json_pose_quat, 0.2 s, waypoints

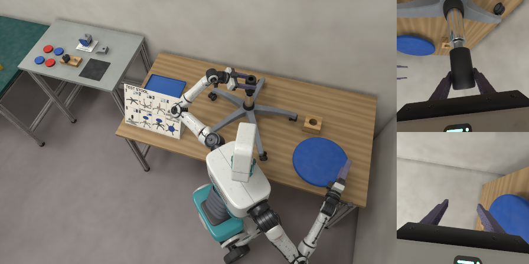R 577 -201 267, 86 50 0, 0 0 -100, 90. L 414 436 393, 83 -31 -47, 35 94 0, 62. Base. Camera -278 -463 1806, 17 47 -87, 88 -47 -9
{"right": {"position": [0.577, -0.201, 0.267], "rotation": [0.613, -0.614, 0.351, -0.353], "gripper": 0.090}, "left": {"position": [0.414, 0.436, 0.393], "rotation": [0.508, 0.151, 0.843, -0.090], "gripper": 0.062}, "base": [0.000, 0.000, 0.000]}

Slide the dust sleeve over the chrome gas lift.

{"left": {"position": [0.413, 0.437, 0.380], "rotation": [0.507, 0.152, 0.843, -0.090], "gripper": 0.052}}
